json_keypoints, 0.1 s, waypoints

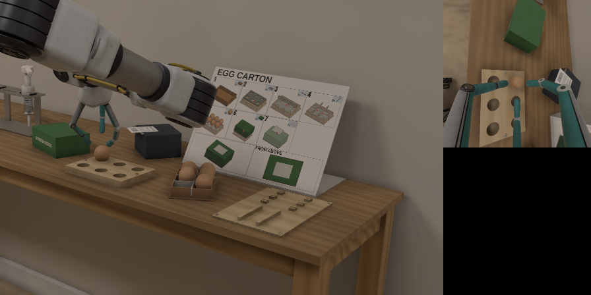R 608 118 91, 43 26 -86, 80 -55 23, 47, tips 0 -30 199, 26 15 199, -26 14 199. Base. Camera -710 -970 553, 85 46 -27, 49 -87 5
{"arm": {"points": [556.0, 86.1, 194.4, 581.3, 136.4, 83.2, 634.9, 99.3, 98.9], "thumb": [0.0, -30.0, 199.4], "index": [26.1, 15.3, 199.2], "middle": [-25.7, 14.4, 199.1]}, "base": [0.0, 0.0, 0.000]}

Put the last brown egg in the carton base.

{"arm": {"points": [563.6, 91.0, 179.2, 589.1, 140.9, 68.0, 642.2, 103.5, 83.4], "index": [26.2, 15.3, 199.1], "middle": [-25.5, 14.9, 199.0]}}
